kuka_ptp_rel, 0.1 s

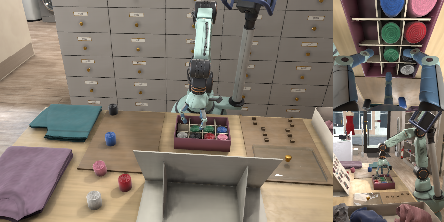R joints 2 -11 118 -1 62 28, 331 -13 87, -4 -2 -100, 88 -48 -2, 76, tips 0 -46 146, 40 23 147, -39 23 147. Torso joints 81. Base. Camera 1454 -8 822, -85 -10 -52, -11 99 -1

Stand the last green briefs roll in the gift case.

PTP_REL {A1 -0.09, A2 0.20, A3 -0.25, A4 -0.06, A5 0.53, A6 3.50}
GRIP(77.4)
